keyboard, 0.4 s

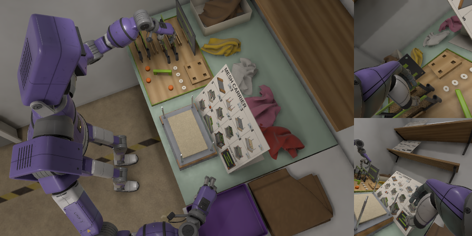R 50 1179 157, 10 84 54, 55 -50 67, 34, tips 15 23 124, 24 71 125, 6 71 125, -10 40 66. L -116 1241 876, -8 100 3, -94 -6 -35, 26, tips 15 -26 124, 23 -67 125, 6 -67 125, -10 -40 66. Base. Camera 1414, -5 94 35, 100 5 0

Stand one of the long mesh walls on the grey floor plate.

L> a32 f12 w74 k2 q1 l4 x1
